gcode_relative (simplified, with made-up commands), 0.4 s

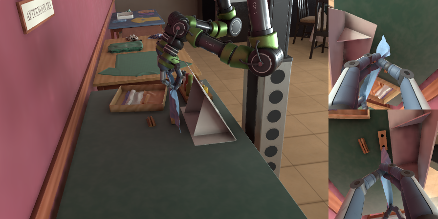R 313 -107 281, -5 6 -100, -99 9 5, 0, tips 0 -4 146, 12 0 145, -12 5 147. L 323 71 272, -5 -7 -100, 96 26 -7, 0, tips 0 -3 143, 12 -14 147, -12 -15 144. Base. Camera 457 1290 743, -7 -90 -42, -99 11 -7

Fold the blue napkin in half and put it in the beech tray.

T1 G91 G1 X-0.1 Y0.7 Z0.1
T2 G91 G1 X-0.1 Y0.7 Z0.0
M100 (base) 0.9 78.7 0.0
